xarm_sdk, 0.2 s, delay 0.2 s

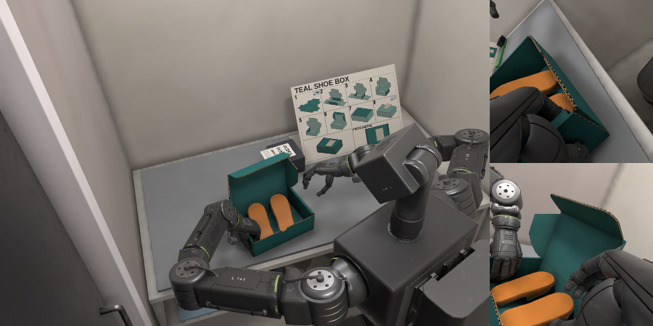R 454 -104 164, 11 52 -85, 82 44 37, 34, tips 13 16 104, 18 63 105, 3 63 105, -11 63 102, -23 65 92. L 486 130 42, 3 10 -99, 17 98 10, 3, tips 14 -29 104, 16 -44 104, 3 -44 104, -10 -46 101, -23 -46 91. Base. Camera -301 579 1203, 64 -38 -67, -57 -81 -9
right.set_servo_cartesian([453.8, -103.5, 164.5, 156.3, -21.9, 127.4])
right.set_gripper_position(355)
right.move_thumb(12.9, 16.3, 104.0)
right.move_index(18.0, 62.5, 105.0)
right.move_middle(3.2, 62.7, 104.8)
right.move_ring(-10.6, 63.2, 102.0)
right.move_little(-23.0, 64.6, 91.7)
left.set_servo_cartesian([485.6, 129.8, 41.9, 174.2, 0.6, 170.0])
left.set_gripper_position(32)
left.move_thumb(13.6, -28.7, 104.4)
left.move_index(16.3, -44.3, 104.4)
left.move_middle(2.8, -44.4, 103.6)
left.move_ring(-9.7, -46.1, 100.7)
left.move_little(-23.0, -46.1, 91.5)
base.move(0.0, 0.0, 0.0)

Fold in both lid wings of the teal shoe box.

right.set_servo_cartesian([450.2, -98.8, 159.4, 162.5, -13.5, 139.7])
right.set_gripper_position(357)
right.move_thumb(13.0, 16.2, 104.0)
right.move_index(18.0, 62.9, 105.0)
right.move_ring(-10.6, 63.1, 102.0)
right.move_little(-23.0, 64.8, 92.2)
left.set_servo_cartesian([485.6, 131.0, 32.6, 174.2, 0.4, 170.1])
left.set_gripper_position(0)
left.move_thumb(17.5, -63.5, 85.8)
left.move_index(16.0, -26.7, 95.1)
left.move_middle(3.7, -36.5, 99.9)
left.move_ring(-9.6, -46.8, 100.6)
